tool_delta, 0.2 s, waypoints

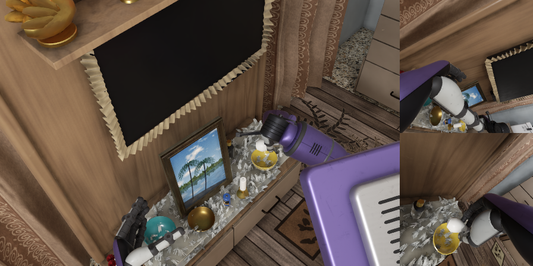R 227 1363 1087, 8 100 4, 21 -6 98, 31, tips 26 51 218, 42 111 220, 11 106 219, -18 75 98, -39 73 89. L -217 1140 611, 64 -18 75, 72 -21 -67, 168, tips 26 18 216, 37 -182 218, 7 -183 219, -22 -184 213, -49 -181 180. Camera 1494, -5 76 65, 100 7 0

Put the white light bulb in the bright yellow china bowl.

R500478492503492487485t502511498i498493499m500496498r500501500l501500500 L500500500500500500500
